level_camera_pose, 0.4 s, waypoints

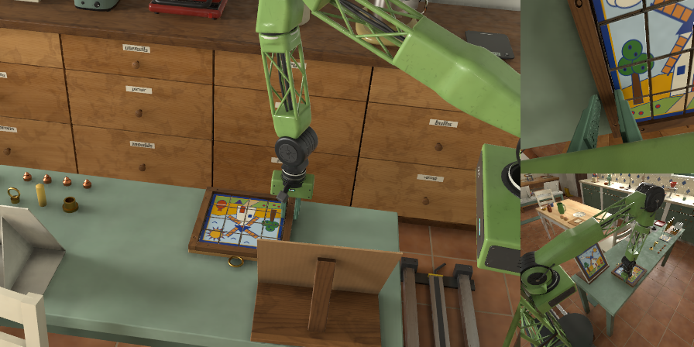R 141 1239 1491, 0 100 0, -99 0 13, 24. Base. Camera 1262, 3 59 81, 100 -5 0
R535810623500600500401500513024 B500500500

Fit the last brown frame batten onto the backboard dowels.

R533797625500600500401500513064
